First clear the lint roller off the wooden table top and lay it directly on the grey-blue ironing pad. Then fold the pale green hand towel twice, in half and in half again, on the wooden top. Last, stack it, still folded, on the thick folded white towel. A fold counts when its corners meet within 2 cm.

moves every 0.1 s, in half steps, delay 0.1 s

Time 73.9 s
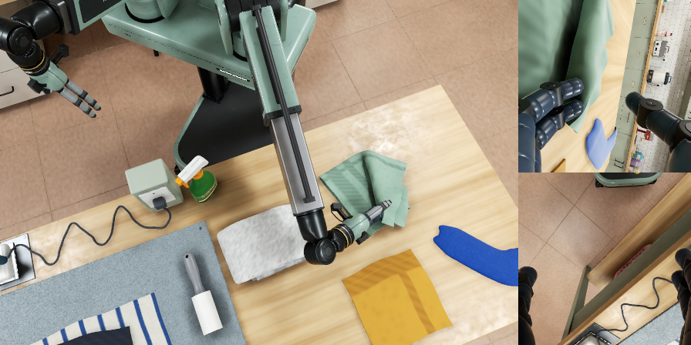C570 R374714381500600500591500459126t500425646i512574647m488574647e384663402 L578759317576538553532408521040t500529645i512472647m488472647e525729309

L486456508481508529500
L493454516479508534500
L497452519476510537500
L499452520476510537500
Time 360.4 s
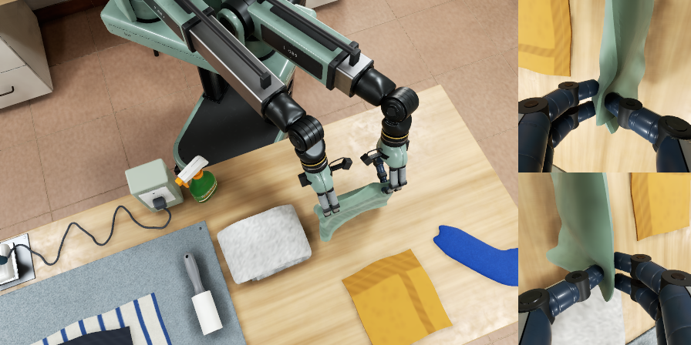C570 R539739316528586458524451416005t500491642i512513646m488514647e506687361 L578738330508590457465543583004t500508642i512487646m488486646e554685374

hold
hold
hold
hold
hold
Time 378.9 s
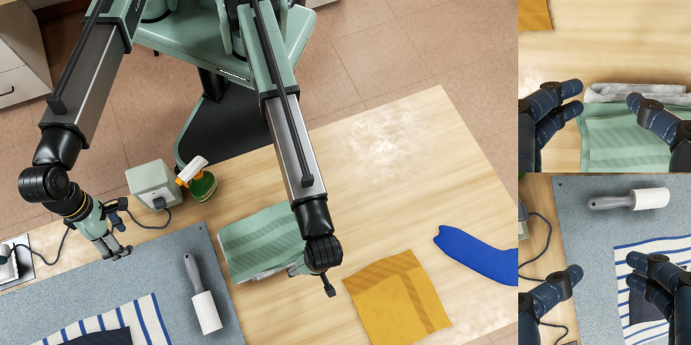C570 R421710290522595479530473408040t500471646i512528646m488528646e408657327 L528749278500600500406500465040t500529645i512472646m488472647e522689303

L498514501
hold
hold
hold
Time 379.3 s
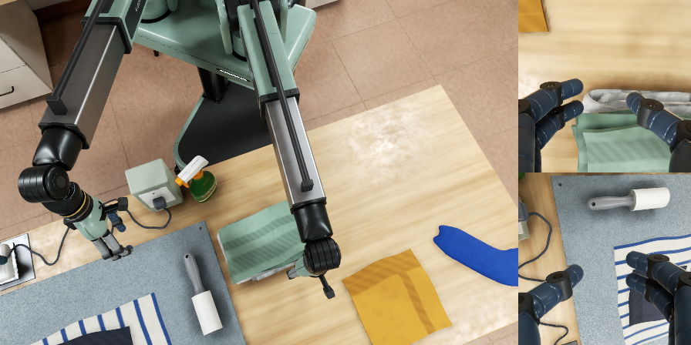C570 R421710290522595479530473408040t500471646i512528646m488528646e408657327 L528753278500600500406500465040t500529645i512472646m488472647e522692303

L512504508
L524510518
L540518530
L544520536
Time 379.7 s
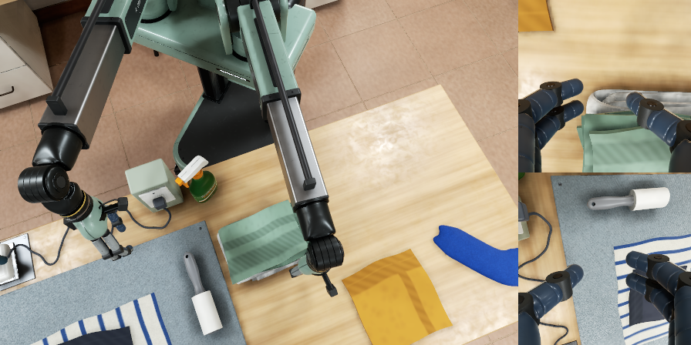C570 R421710290522595479530473408040t500471646i512528646m488528646e408657327 L530754280500600500406500465040t500529645i512472646m488472647e524693304

L540522536
L532524532
L518524525
L508524520
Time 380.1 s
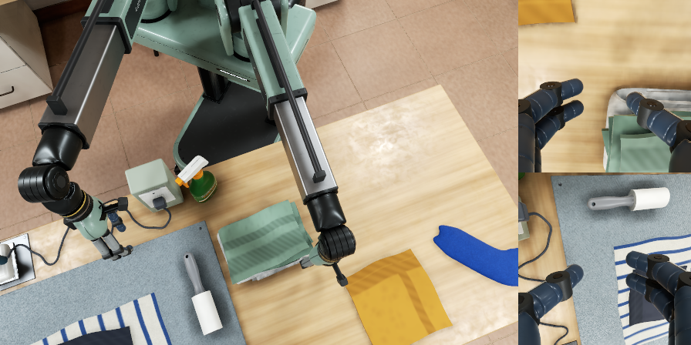C570 R421710290522595479530473408040t500471646i512528646m488528646e408657327 L537759285500600500406500465040t500529645i512472646m488472647e529696309

L501516513
hold
hold
hold
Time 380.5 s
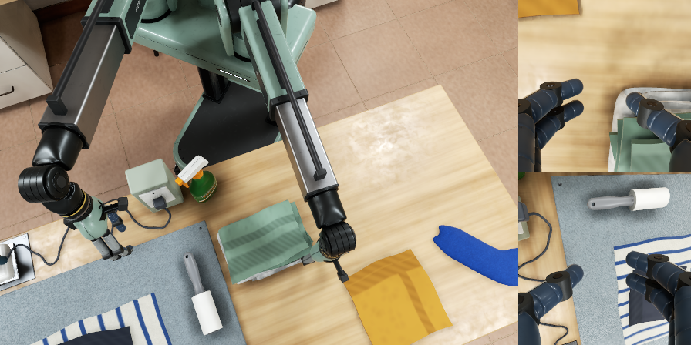C570 R421710290522595479530473408040t500471646i512528646m488528646e408657327 L538762287500600500406500465040t500529645i512472646m488472647e530699311

hold
L496498506
L495498510
L494496513
L494494513
L494492513
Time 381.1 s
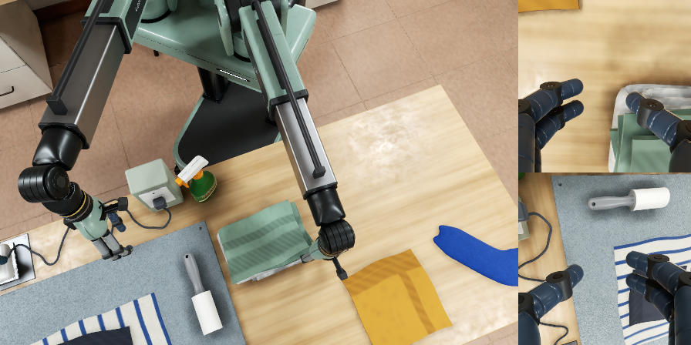C570 R421710290522595479530473408040t500471646i512528646m488528646e408657327 L537761289500600500406500465040t500529645i512472646m488472647e530699313

L494490513
L494490513
L494490513
L494492513
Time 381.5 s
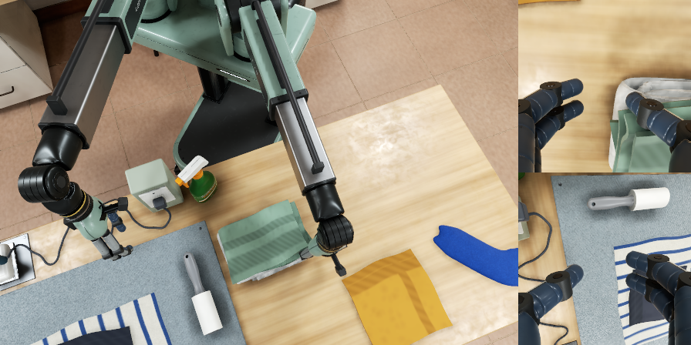C570 R421710290522595479530473408040t500471646i512528646m488528646e408657327 L536760291500600500406500465040t500529645i512472646m488472647e529698315

L494492513
L494494513
L494496511
L495496510
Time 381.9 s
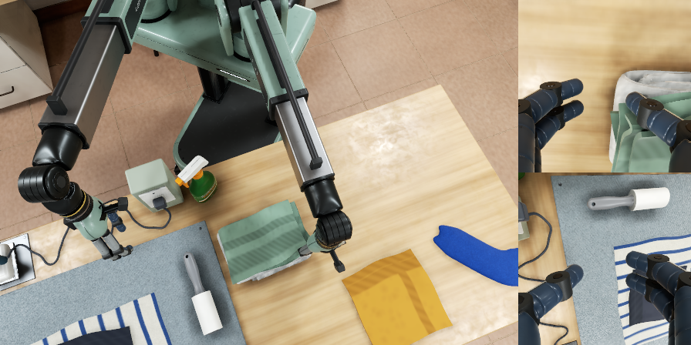C570 R421710290522595479530473408040t500471646i512528646m488528646e408657327 L536759293500600500406500465040t500529645i512472646m488472647e528697317

L495496509
L497498508
hold
L499498503
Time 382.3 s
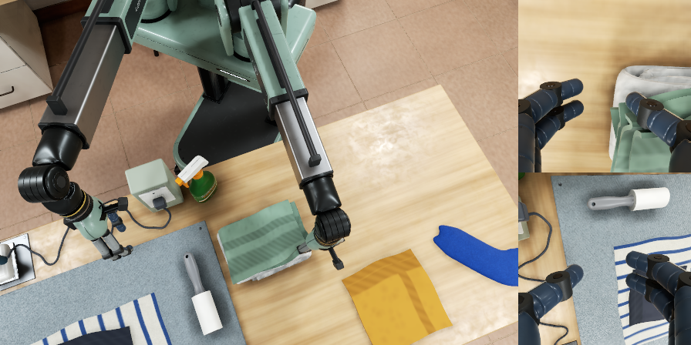C570 R421710290522595479530473408040t500471646i512528646m488528646e408657327 L535759294500600500406500465040t500529645i512472646m488472647e528697318

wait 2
L504496488
L509494475501500502500t500495500i500505500m500505500
L515492473497500508500
L519492482494500517500m500505500
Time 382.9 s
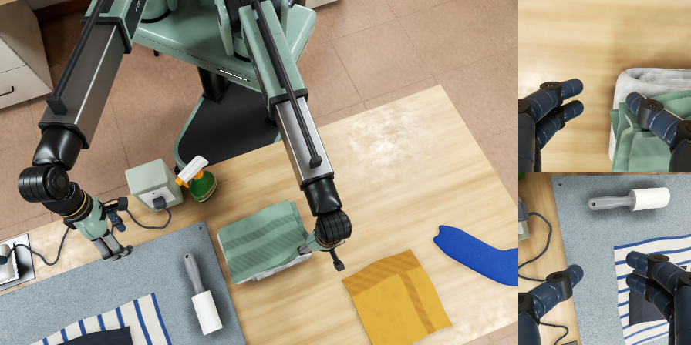C570 R421709290522595479530473408040t500471646i512528646m488528646e408657327 L536759292500600500406500465039t500528645i512472646m488473647e528697317

L524492495489498528500t500496500i500505500m500505500
L527492504488500535500t500496500i500505500m500505500
L529492508484500541500t500494499i500505499m500505499
L530492510483500543500t500498500i500502500m500502500
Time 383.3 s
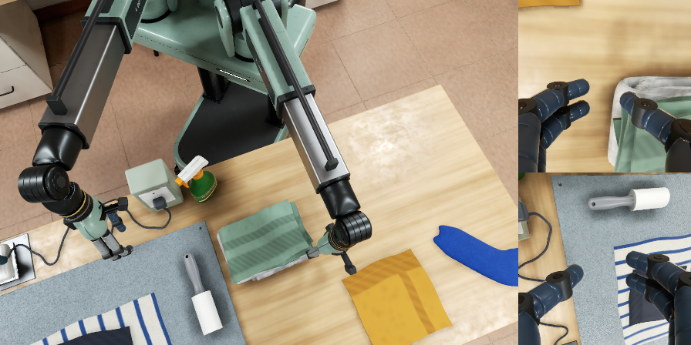C570 R421710290522595479530473408040t500471646i512528646m488528646e408657327 L539758290486599495407486465027t500523645i512479646m488479647e538697317

L532492509483500543500t500493497i500506498m500506498
L530492510483500545500t500500501i500500501m500500501
L524494512483500545500t500501501
L516498518483500545500
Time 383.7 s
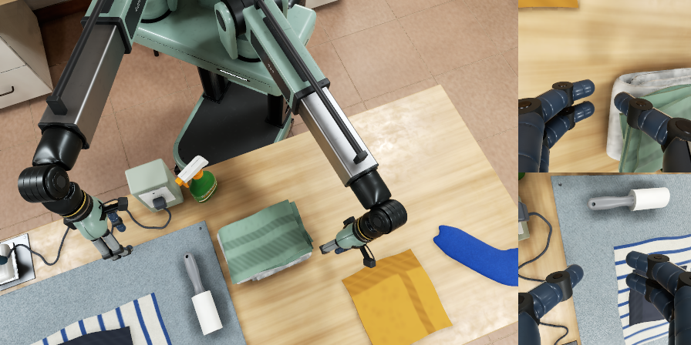C570 R421709290522595479530473408040t500471646i512528646m488528646e408657327 L544757291462591486414459468016t500517644i512483645m488484646e555700322

L507502523483500543500i500499500m500499500
L498506527483500543500
L492508529483500543500
L488508530483500545500
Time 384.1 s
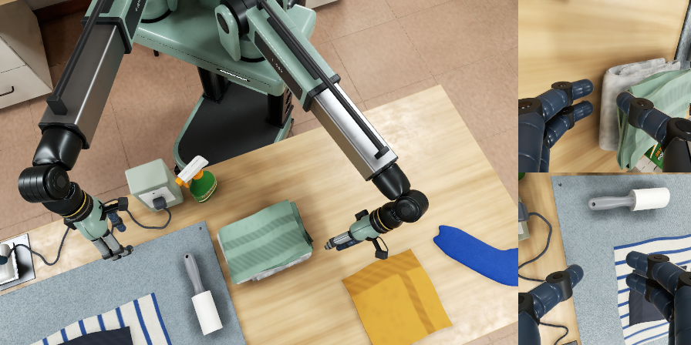C570 R421709290522595479530473408040t500471646i512528646m488528646e408657327 L545757294439576478428435473021t500520646i512481647m488482647e568708329

L488508530483500545500
L489508528483500545500
L489508528485500543500
L491508525487500537500
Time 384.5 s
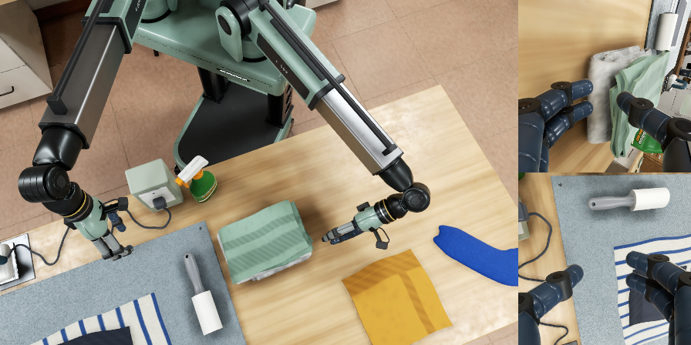C570 R421709290522595479530473408040t500471646i512528646m488528646e408657327 L543758299422555471448417481022t500520646i512481646m488481647e575720336

L491506521488500530500
L493504516492500523500
L495502509494500513500
hold
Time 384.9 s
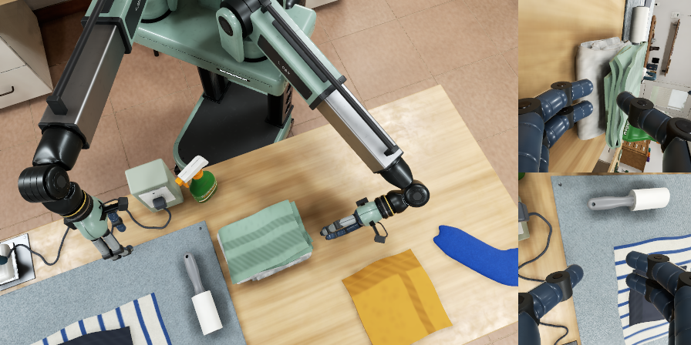C570 R421709290522595479530473408040t500471646i512528646m488528646e408657327 L542759303413537467466407487022t500520646i512481646m488481647e578730341

hold
hold
L490498517500496500500
L480500536500492500500
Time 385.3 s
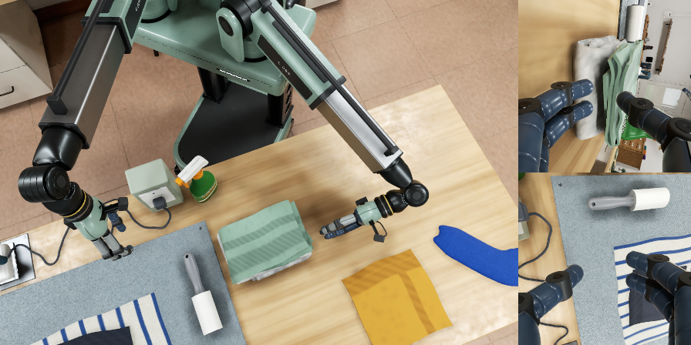C570 R421709290522595479530473408040t500471646i512528646m488528646e408657327 L541760303412534467468406488022t500520646i512481646m488481647e579732341

L466500561500486500500
L455500578500482500500
L449500584502478499500
L450500580502480499500
